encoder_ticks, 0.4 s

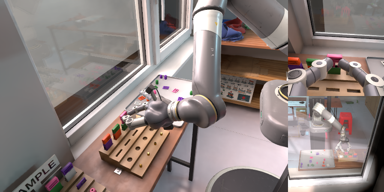R joints 8 47 59 134 78 -101 82, 581 255 115, 92 -3 -38, -4 -100 -1, 10, tips 0 -18 176, 30 114 166, 0 15 178, -30 111 168. Torso joints 732. Camera 271 692 552, 40 -72 -56, -90 -44 -8
2142,2588,2721,3576,2936,894,2980,10,0,-18,176,30,114,166,0,15,178,-30,111,168,732

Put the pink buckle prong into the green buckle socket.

2136,2598,2709,3576,2926,888,2994,0,0,-16,175,30,114,166,0,11,177,-30,110,168,732
